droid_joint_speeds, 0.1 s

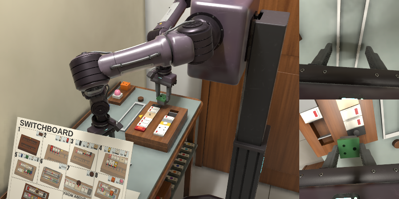R joints 80 41 -115 122 -66 -23 90, 311 -142 125, 0 0 -100, 98 -21 0, 44. L joints 80 41 -122 95 -52 -11 -54, 419 214 56, -1 0 -100, 29 96 0, 74. Torso joints 847. Base. Camera -171 1081 935, 35 -77 -53, -91 -40 -1

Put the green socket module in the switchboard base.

[0.01, -0.55, -0.16, 0.21, -0.03, -0.13, 0.18, 0.69, 0.02, 0.01, 0.01, 0.03, -0.03, 0.00, 0.01, 0.33, -0.011, 0.000, 0.000, 0.00]
